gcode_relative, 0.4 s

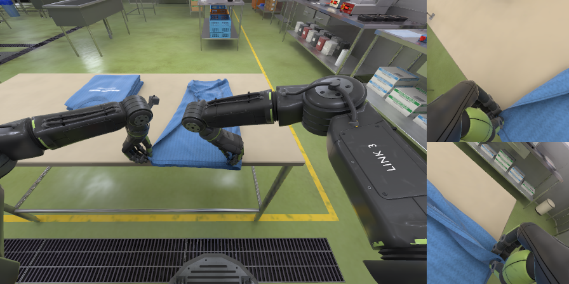R 467 -57 834, 0 -1 -100, 7 -100 1, 0, tips 17 43 122, 23 58 126, 4 58 125, -13 51 121, -28 53 109. L 480 240 823, -6 -29 -95, -21 -93 30, 0, tips 14 -47 122, 17 -57 126, 3 -53 124, -12 -49 122, -27 -51 109. Base. Head 0 47. Camera 103 2 1300, 68 0 -73, 0 -100 0

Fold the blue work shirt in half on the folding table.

T1 G91 G1 X0.5 Y1.1 Z1.0 A0.2 B0.0 C0.2 S0.0
T1 M100 (thumb) -1.2 -9.7 6.1
T1 M100 (index) 0.8 5.5 2.4
T1 M100 (middle) -0.5 3.1 1.7
T1 M100 (ring) 0.0 2.0 0.5
T1 M100 (little) -0.1 2.5 0.0
T2 G91 G1 X0.0 Y-0.3 Z0.1
